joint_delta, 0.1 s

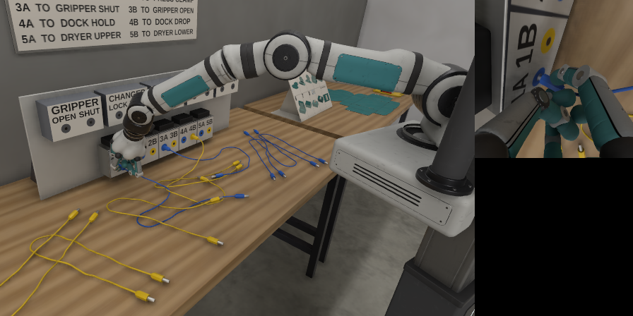R joints -43 77 46 -22 34 -102, 695 526 67, 45 13 -88, -85 36 -38, 30, tips 0 29 99, 9 -6 145, 16 22 108, -9 9 145, 14 5 118. Torso joints 784. Base. Camera -252 791 593, 71 -54 -45, -57 -82 9

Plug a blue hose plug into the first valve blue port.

R500500499499500501498t500499501i509497500m500500500r494508500l501501498 B500500500
